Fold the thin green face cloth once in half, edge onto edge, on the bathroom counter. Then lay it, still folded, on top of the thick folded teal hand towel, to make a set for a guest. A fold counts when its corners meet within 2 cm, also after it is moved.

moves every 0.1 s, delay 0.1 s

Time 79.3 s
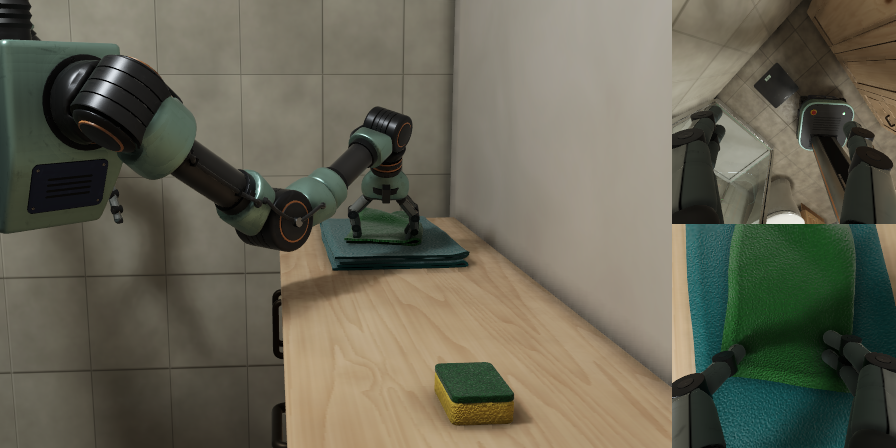C511 R527576634498591541600502501085t500448645i512550647m488550647e480552554 L377572665500600500576500435126t500575645i512426647m488426647e323459640

R501499494495497502500
R501499492499498500500t500500501
R501499491503500497500
R500500489506502495500
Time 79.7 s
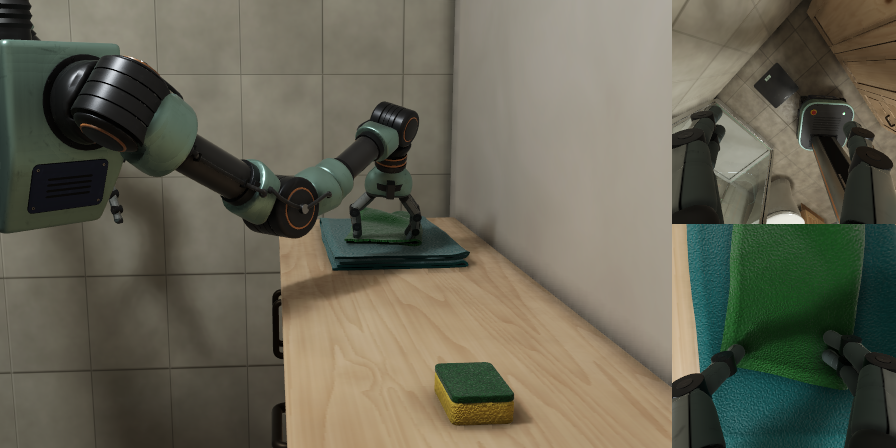C511 R528576632497592539600502504085t500448645i512550647m488550647e481552553 L377572665500600500576500435126t500575645i512426647m488426647e323459640

R499500489508503494500t500501500
R499500491508502495500
R499499495506501496500
R500499497
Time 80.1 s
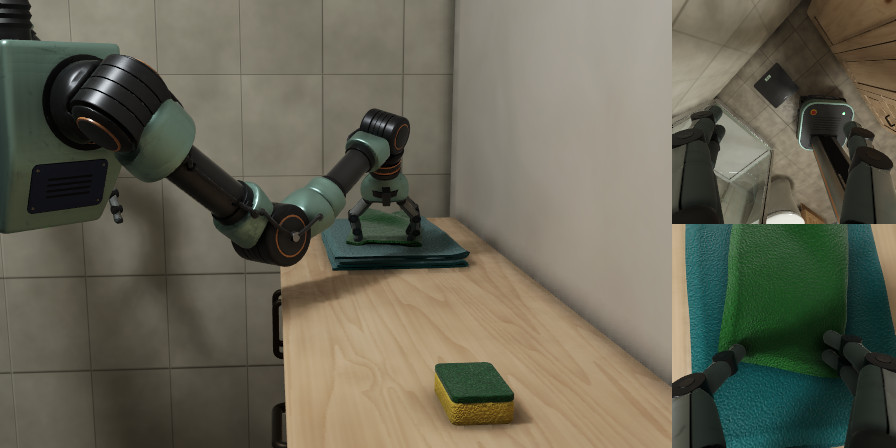C511 R528576628505588548600494500084t500449646i512550647m488550647e477561547 L377572665500600500576500435126t500575645i512426647m488426647e323459640

hold
Rm500501500
hold
R500498499
R500490500501500499500
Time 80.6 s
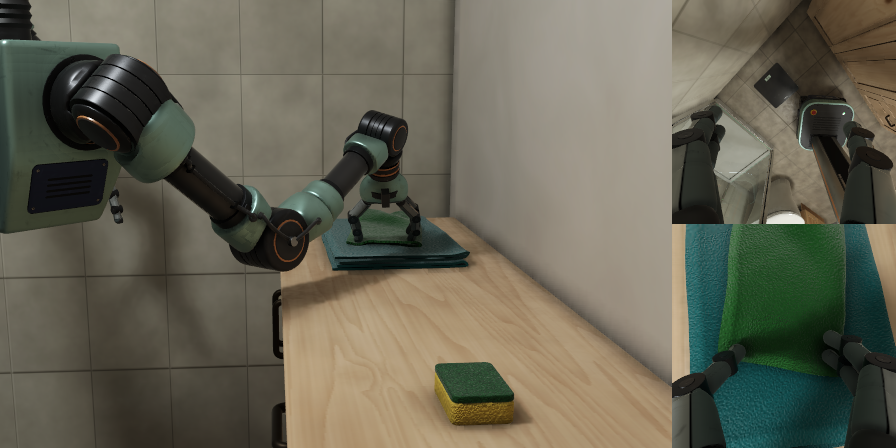C511 R528576628506587548600493500085t500449645i512550647m488551647e477561547 L377572665500600500576500435126t500575645i512426647m488426647e323459640

R499481502503498498500
R498478506505496497500
R497480510507495495500t500504500i500496500m500496500
R493484519510494492500t500512500i500488500m500488500
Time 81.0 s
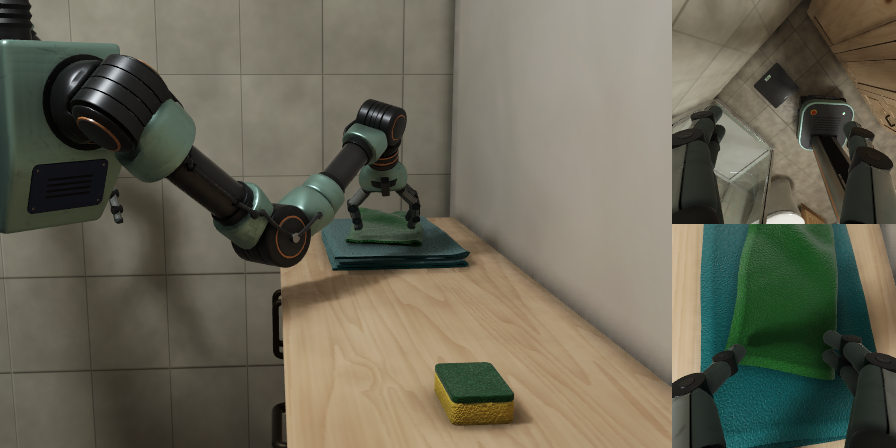C511 R527568631507584554599488504084t500449645i512550647m488551647e478560548 L377572665500600500576500435126t500575645i512426647m488426647e323459640

R489487527512493490500
R486489533513493490500i500488500m500488500
R486491536513493490500t500504500i500495500m500495500
R485494539513493490500t500503500i500495500m500495500
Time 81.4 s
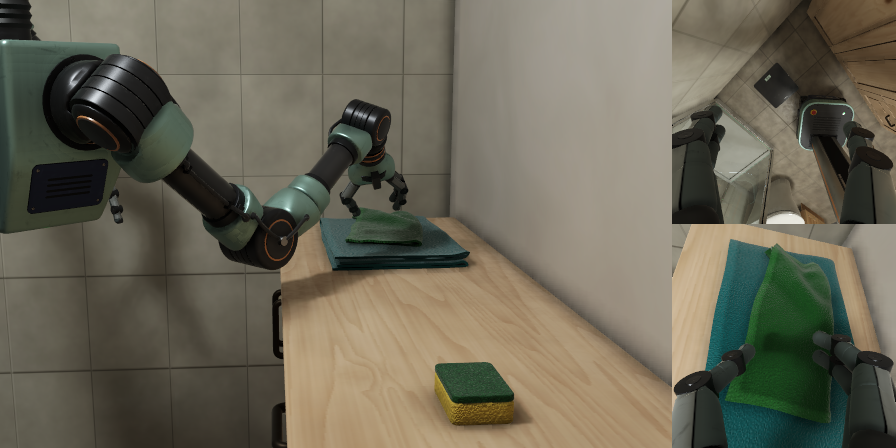C511 R522563646512571570595472511060t500460646i512537647m488538647e471561552 L377572665500600500576500435126t500575645i512426647m488426647e323459640

R486496539513493490500t500504500i500496500m500495500
R486499541514494489500t500505500m500496500
R487502541514495488500t500506499i500495499m500495499
R488504539512496488500t500502500i500499500m500499500
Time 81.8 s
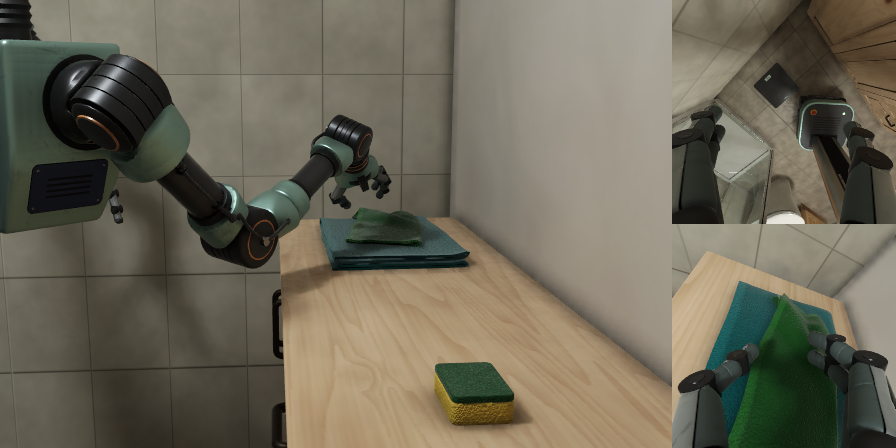C511 R516563665515554583588455513050t500465645i512533647m488533647e463561557 L377572665500600500576500435126t500575645i512426647m488426647e323459640

R490506537511497488500
R495509534509499489500
R500511528506500491500
R504511520504501493500
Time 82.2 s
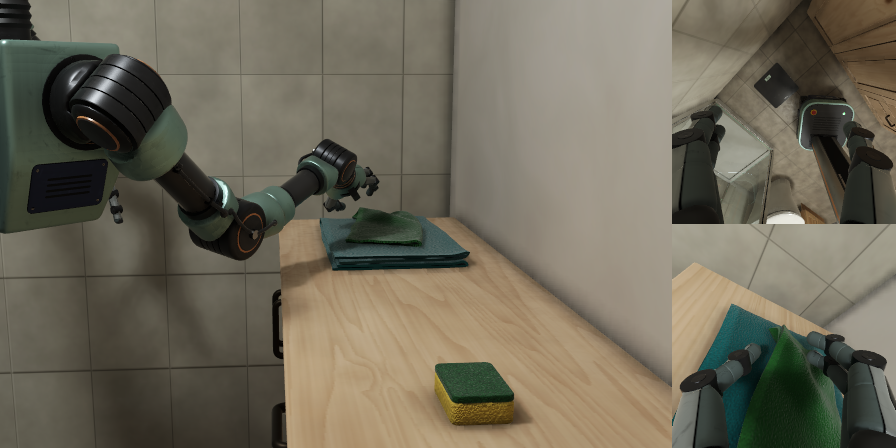C511 R514566680520540589579440509050t500466645i512533647m488533647e460557562 L377572665500600500576500435126t500575645i512426647m488426647e323459640

R505510512502501496500
R503505505
hold
hold
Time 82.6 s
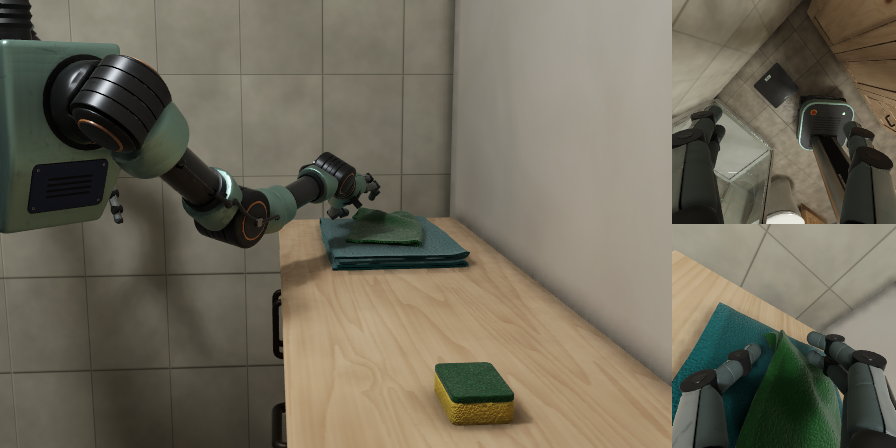C511 R515569684523538590577437507050t500466645i512533647m488533647e461554563 L377572665500600500576500435126t500575645i512426647m488426647e323459640

hold
R501503501501502501500
R502507505502504502500
R503506507502504502500
R505504507501504502500
